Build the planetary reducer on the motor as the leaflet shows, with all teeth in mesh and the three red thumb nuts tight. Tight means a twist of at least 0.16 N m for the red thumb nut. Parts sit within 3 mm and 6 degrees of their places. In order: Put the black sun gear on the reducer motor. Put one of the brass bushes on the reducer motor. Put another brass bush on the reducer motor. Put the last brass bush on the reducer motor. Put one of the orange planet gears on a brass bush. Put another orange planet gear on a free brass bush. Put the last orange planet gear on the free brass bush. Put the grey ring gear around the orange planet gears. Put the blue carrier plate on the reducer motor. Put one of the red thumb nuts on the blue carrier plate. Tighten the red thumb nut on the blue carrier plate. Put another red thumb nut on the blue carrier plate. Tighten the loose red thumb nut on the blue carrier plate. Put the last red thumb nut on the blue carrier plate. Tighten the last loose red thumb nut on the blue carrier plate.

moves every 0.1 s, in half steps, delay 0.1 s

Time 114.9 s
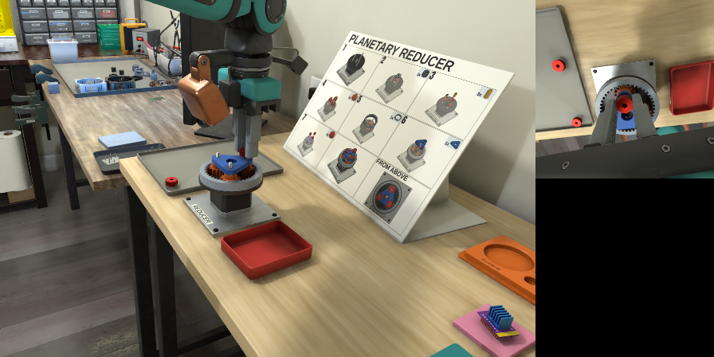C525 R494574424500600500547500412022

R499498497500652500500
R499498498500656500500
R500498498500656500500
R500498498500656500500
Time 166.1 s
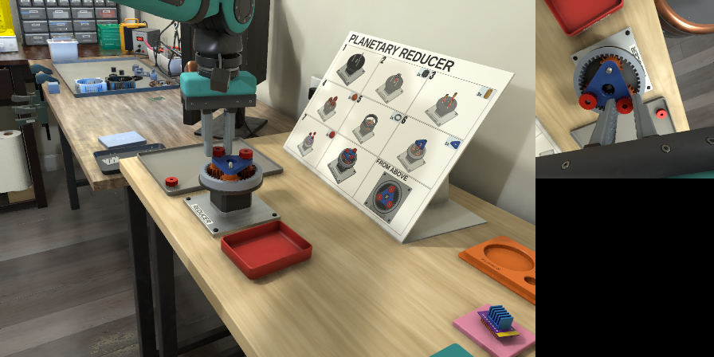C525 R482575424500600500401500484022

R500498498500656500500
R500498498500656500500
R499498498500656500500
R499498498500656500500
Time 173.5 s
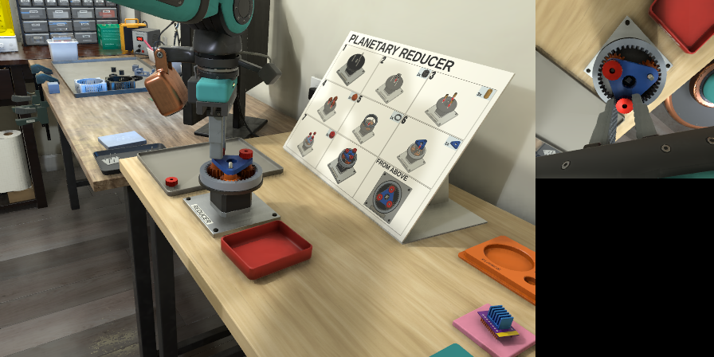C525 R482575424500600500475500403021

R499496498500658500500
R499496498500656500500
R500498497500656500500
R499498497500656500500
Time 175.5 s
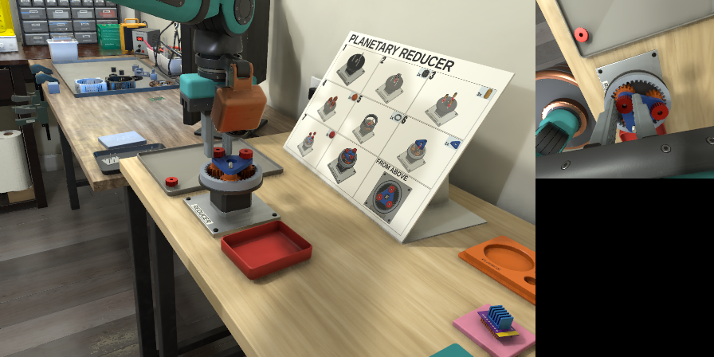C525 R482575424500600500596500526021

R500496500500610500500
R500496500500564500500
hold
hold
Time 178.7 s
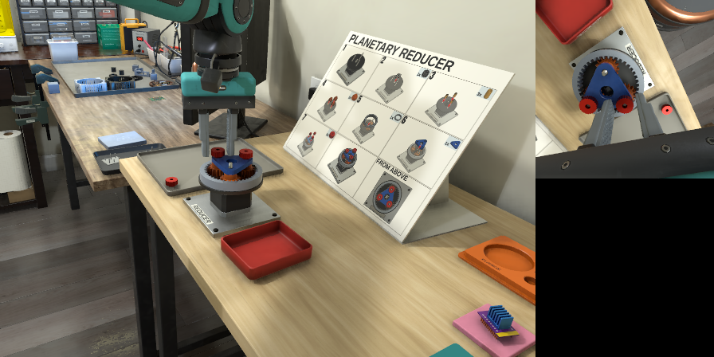C525 R482575424500600500410500457030

R499496497500344500500
R500496497500344500500
R500498497500344500500
R499498498500344500500
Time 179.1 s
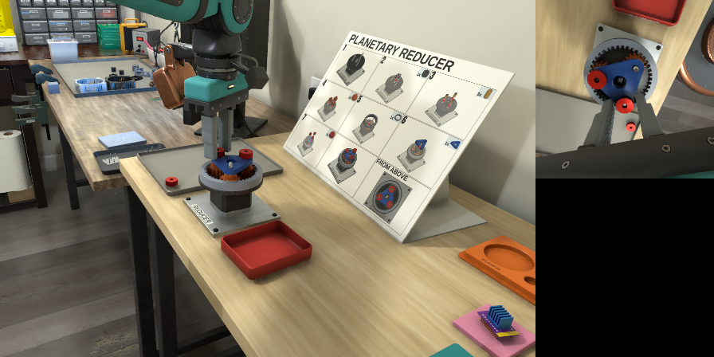C525 R482575424500600500471500404030

R499498498498344501500
R500498498498344500500
R498498498500350500500
R499498497500390500500
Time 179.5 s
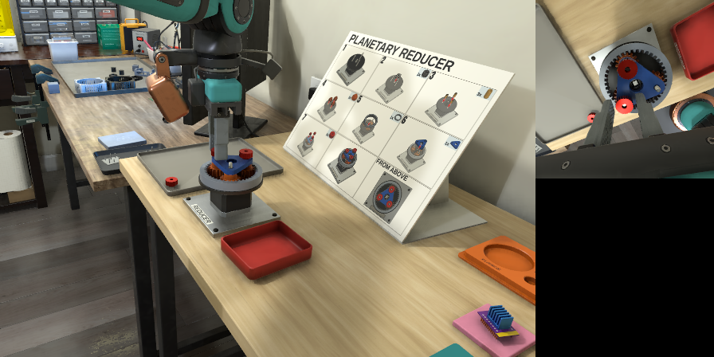C525 R482575424500600500551500414030

R498498499500434500500
hold
R499498499
hold
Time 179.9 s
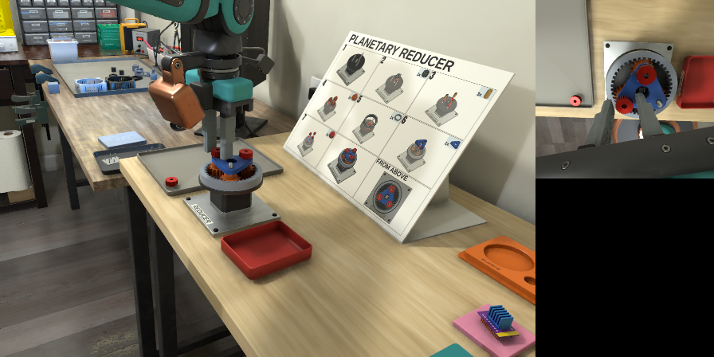C525 R482575424500600500574500432030

hold
R499498499500502500470
hold
hold
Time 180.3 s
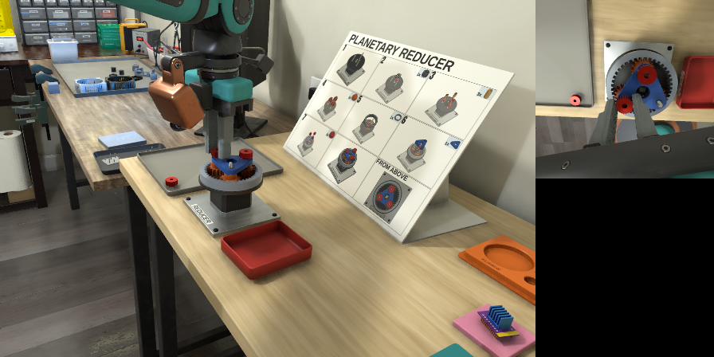C525 R482575424500600500573500432022

hold
R500498497500508500500
R500498497500546500500
R500498497500590500500
R500498497500628500500
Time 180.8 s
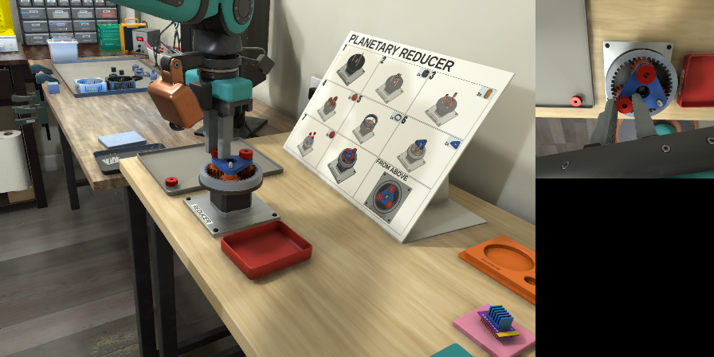C525 R482575424500600500566500425022

R500498497500646500500
R501498498500654500500
R501498498500656500500
R500498498500656500500
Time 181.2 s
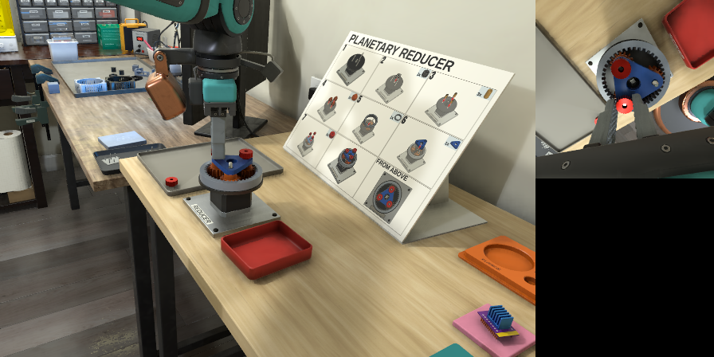C525 R482575424500600500496500400022

R500498498500656500500
R499498498500656500500
R501498497500656500500
R500498497500656500500
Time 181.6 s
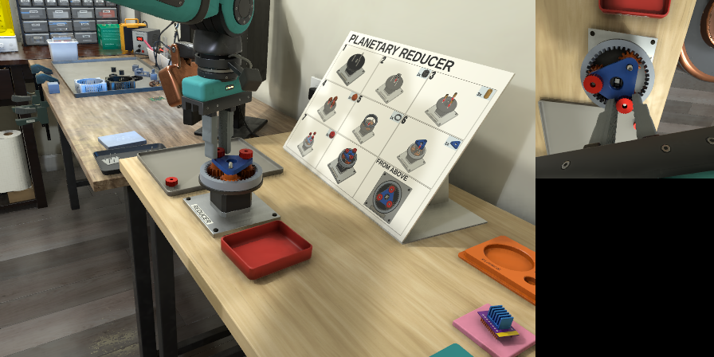C525 R482575424500600500424500435022

R499498497500656500500
R501498498500656500500
R500498498500656500500
R500498498500654500500
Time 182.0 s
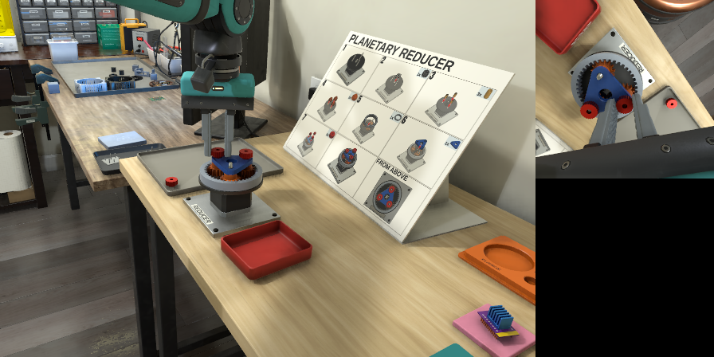C525 R482575424500600500401500513022

R500498498500654500500
R499496498500654500500
R499496498500656500500
R498496499500656500500
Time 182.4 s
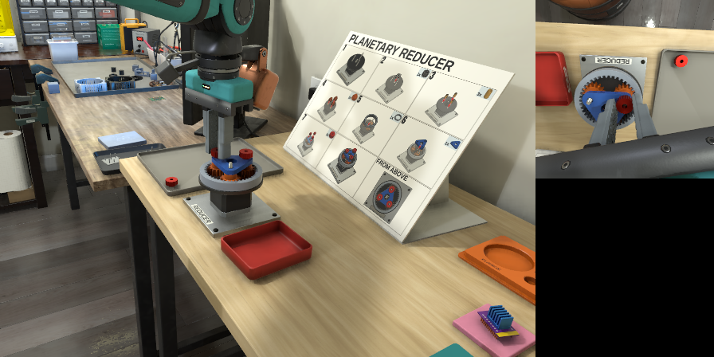C525 R482575424500600500442500581022

R499496497500656500500
R499496497500656500500
R500496498500650500500
R500498498498610500500
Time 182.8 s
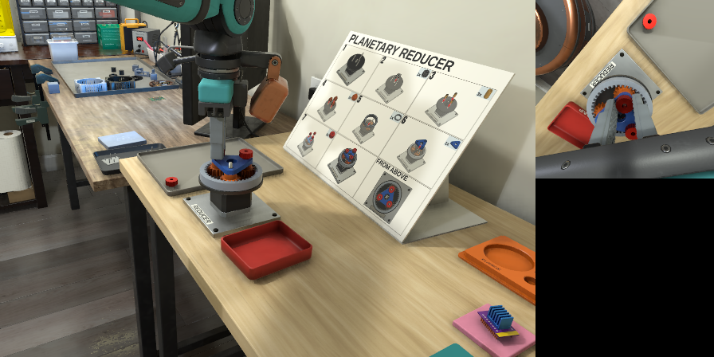C525 R482575424500600501521500598022

R499498498498566501500
hold
R499498498500510500500
hold
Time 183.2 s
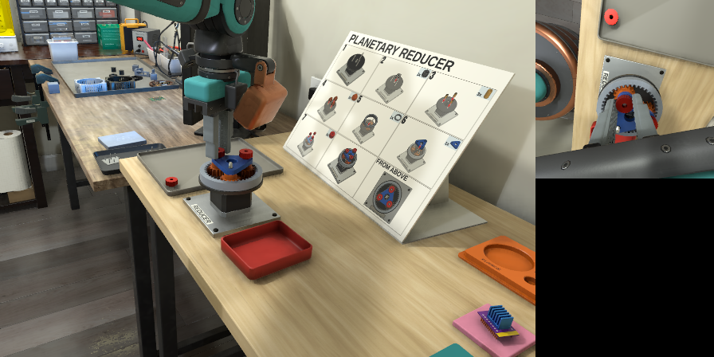C525 R482575424500600500555500583022

hold
R499498498500546500500
R499498498500582500500
R497498500500584500500
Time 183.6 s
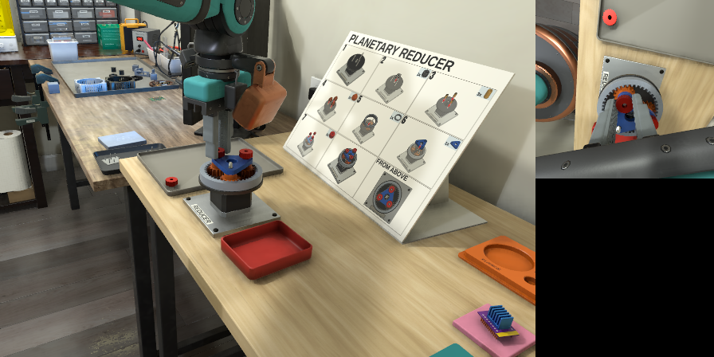C525 R482575424500600500562500578022

hold
R498498499500524500500
hold
hold
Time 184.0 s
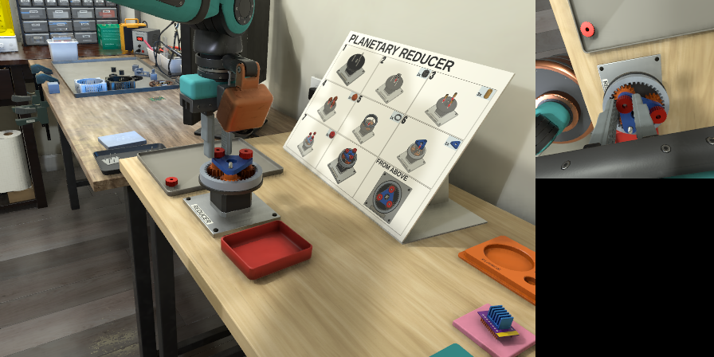C525 R482575424500600500583500556022

hold
R499498497500502500517
hold
hold
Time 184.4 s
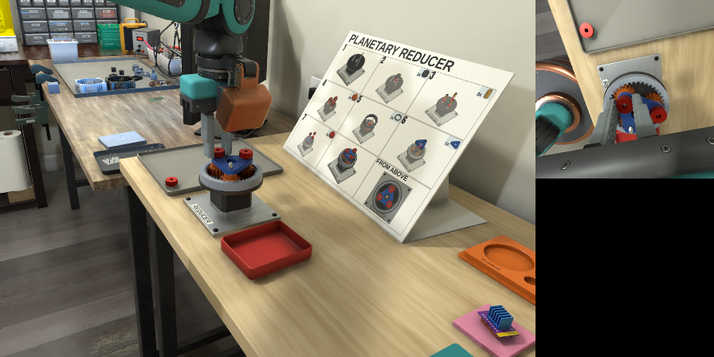C525 R482575424500600500583500555039

hold
R498494499
R499472497501496498500
R498450496501488498500
R496438499501476498500
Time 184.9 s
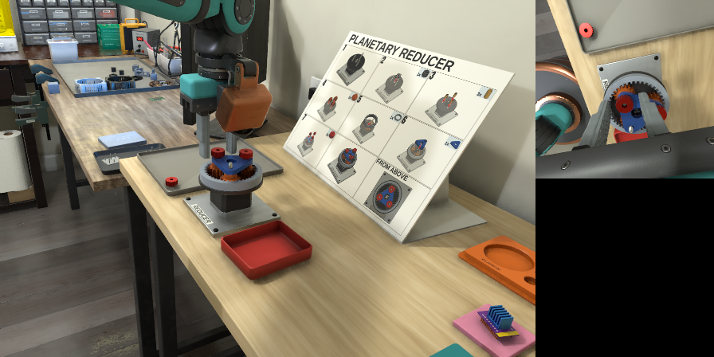C525 R482574424500600500583500555039

R489440505500464500500
R479456512500454500500
R471472520500448500500
R463486526500448500500
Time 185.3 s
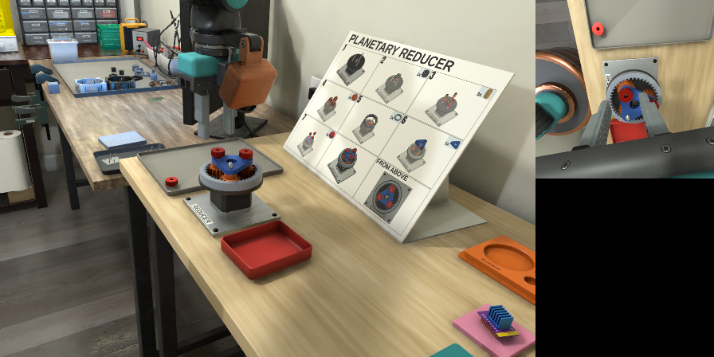C525 R481565425500600500571500570039

R460496527500448500500
R458504527500448500500
R457510526500448500500
R456514524500448500500
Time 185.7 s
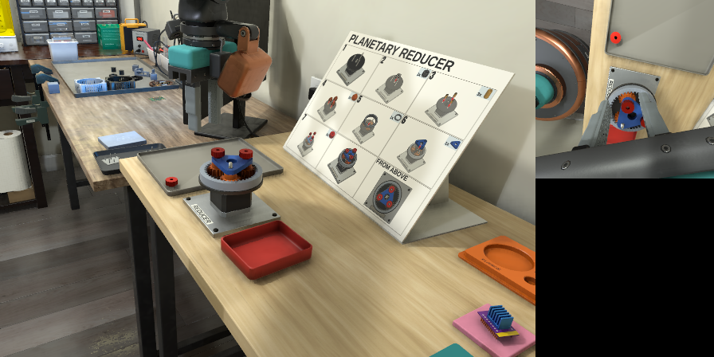C525 R475565429500600500549500587039

R458516524501448502500
R458520525501446502500
R459522523501446502500
R461526523500448500500
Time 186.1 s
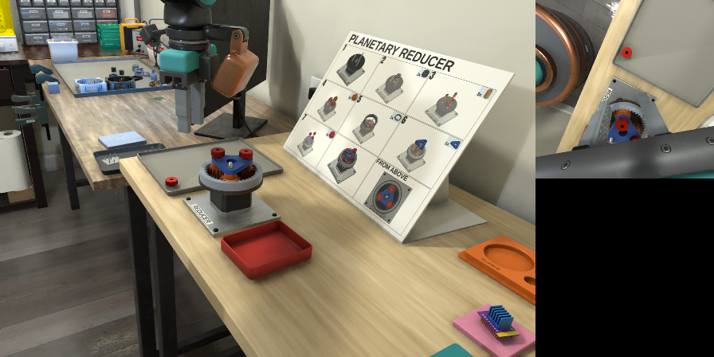C525 R468568433500600500522500597039

R463528521502448500500
R466530520502448500500
R469532518502448500500
R474536515500448500500
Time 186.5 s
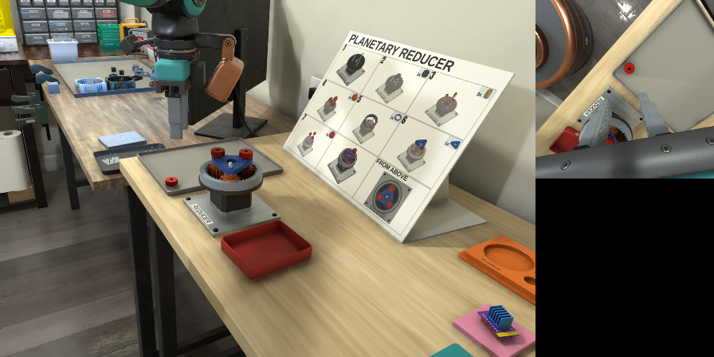C525 R463573437500600500494500600039

R477540512500448500500
R483544507500448500500
R486546505502448500500
R491548501502452501500
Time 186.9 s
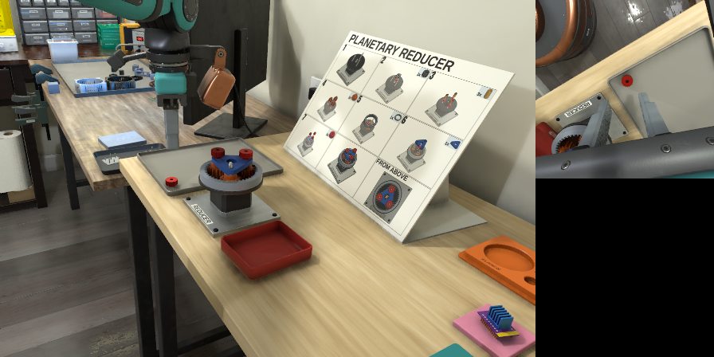C525 R459579439500600500467500594039

R494552500500458500500
R496552498500470500500
R498546499
R499532497
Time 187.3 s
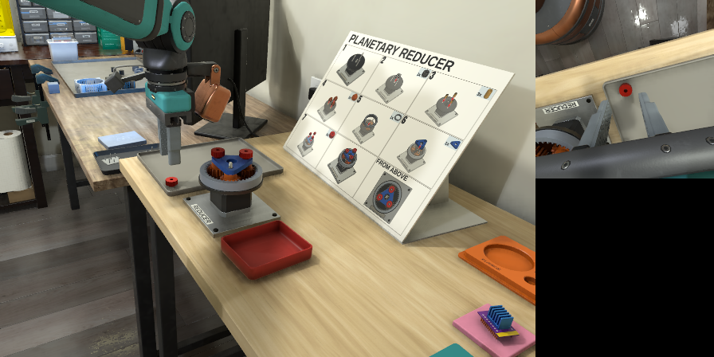C525 R459587440500600500447500585039

hold
hold
hold
hold
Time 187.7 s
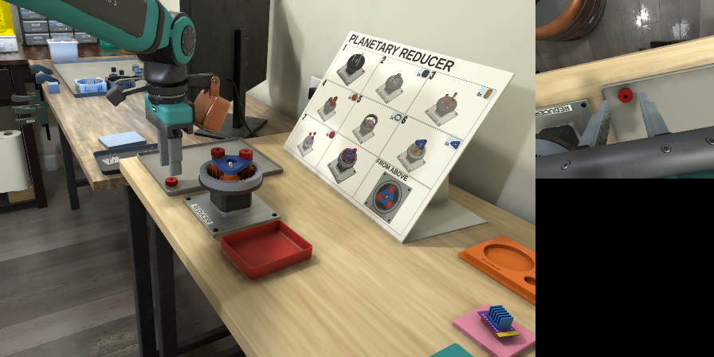C525 R459591439500600500446500584039

R501510498
R501520498
R501530498
R500532500
R498528499
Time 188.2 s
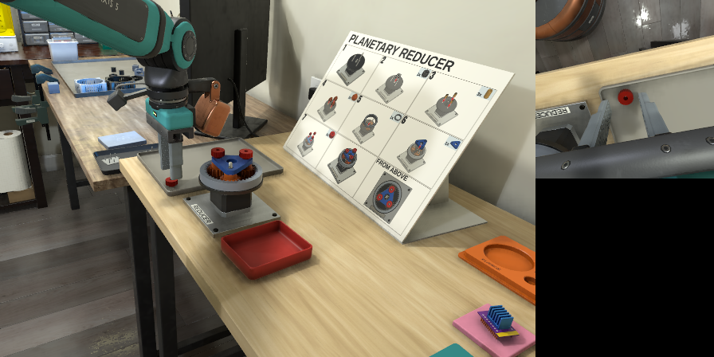C525 R459594440500600500446500584039

R498524499
R498516499
hold
hold
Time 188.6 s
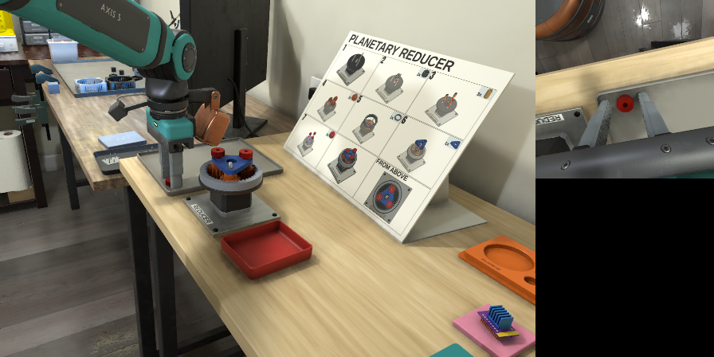C525 R459598440500600500446500584039

R499498497
hold
hold
R499498497500500500462
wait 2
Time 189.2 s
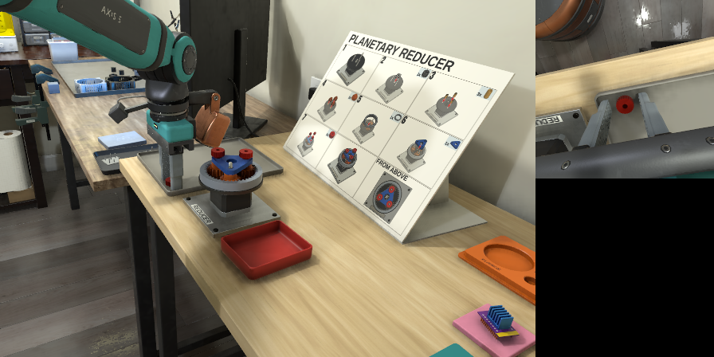C525 R459598440500600500446500584022

hold
R499486497
R501466498
R501444498
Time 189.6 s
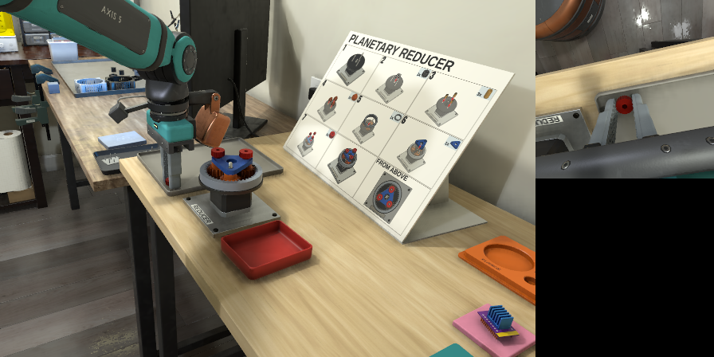C525 R459597440500600500446500584022

R501432498
R499438497
R499458497
hold
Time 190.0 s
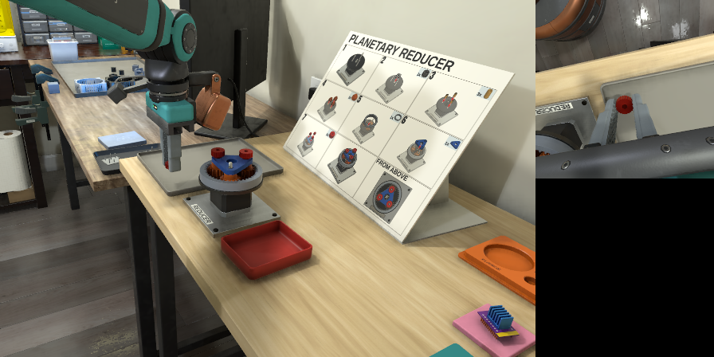C525 R459588440500600500446500584022

R498490499
hold
hold
hold
R503470492500488500500
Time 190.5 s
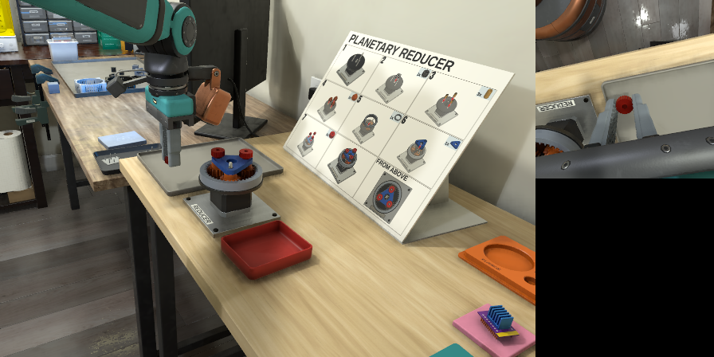C525 R459587440500600500446500584022

R510442485500474500500
R522420474500462500500
R536418464500454500500
R547428453500450500500
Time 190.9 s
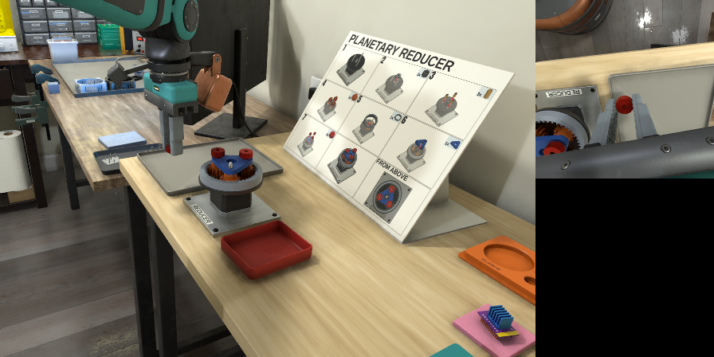C525 R462578437500600500433500574022

R557440446500448500500
R563450442500448500500
R568458438500448500500
R570462437500450500500
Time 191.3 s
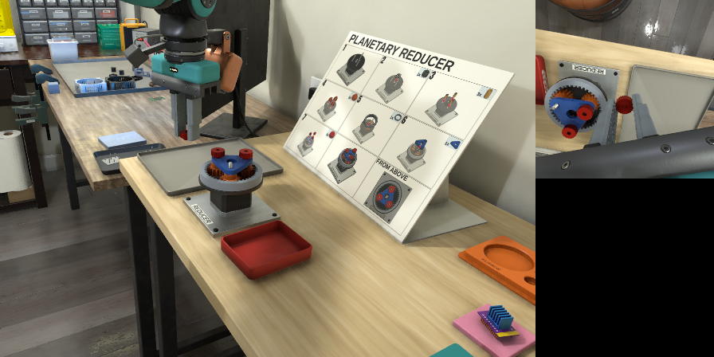C525 R471570429500600500415499553022

R570464435500450500500
R572468435499448498500
R570480436499448498500
R561504446499452498500
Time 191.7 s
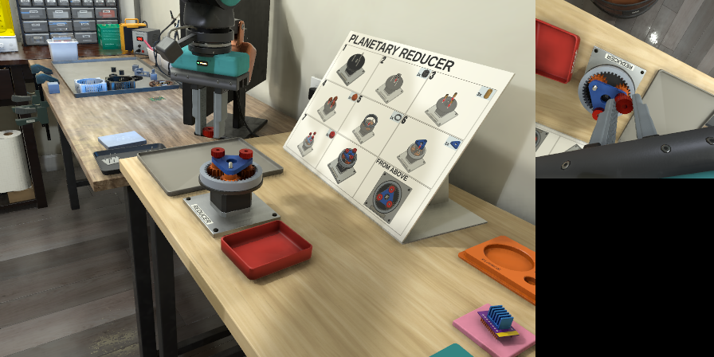C525 R482565419499600500404499528022

R548528457499460498500
R529542475500472498500
R514544488
R503530496
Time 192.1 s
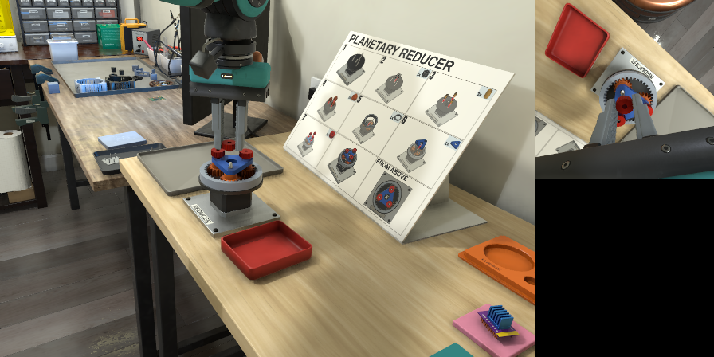C525 R488570414500600500400500510022

hold
hold
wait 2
R498504498
R498510496
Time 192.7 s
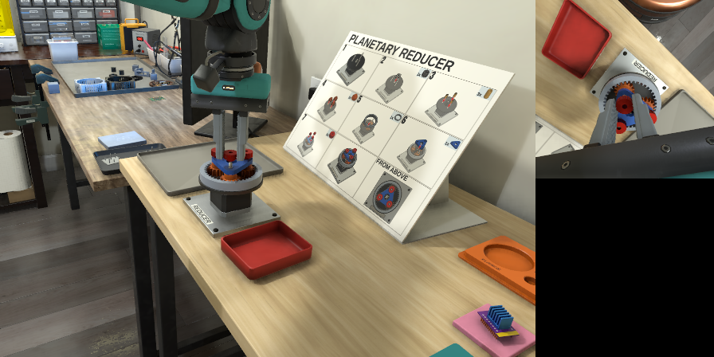C525 R488572414500600500400500509022

R498512496
R500512498
R500508498
R500506500
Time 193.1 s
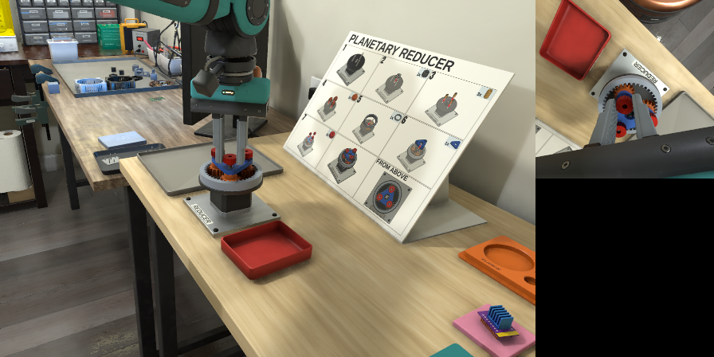C525 R488574414500600500400500509022

hold
hold
R498502500500542500500
R498502500500586500500
R498504498500624500500
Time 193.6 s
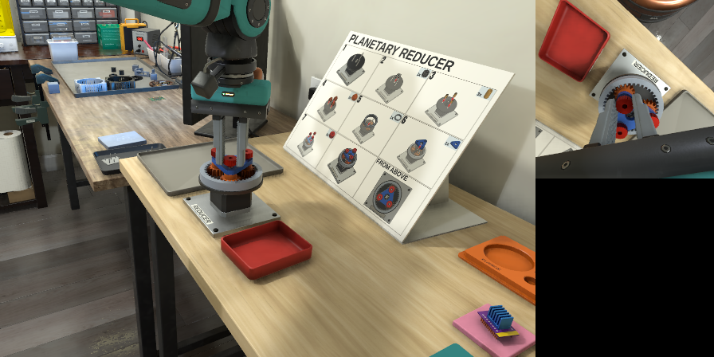C525 R488574414500600500403500524022

R498504499500638500500
R497504499500642500500
R497502499500644500500
R499504499500646500500
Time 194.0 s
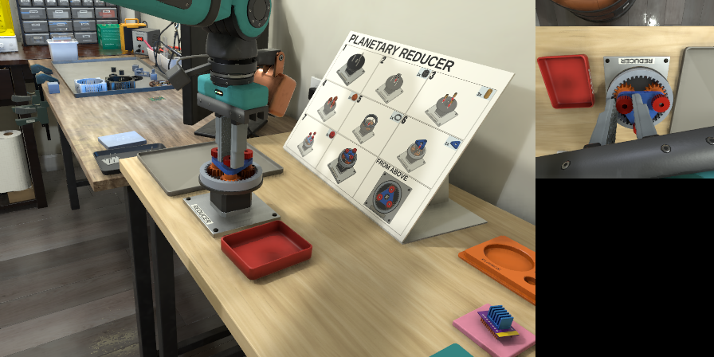C525 R488574414500600500444500583022

R498504499500646500500
R498502499500646500500
R498502500500644500500
R498502500500644500500
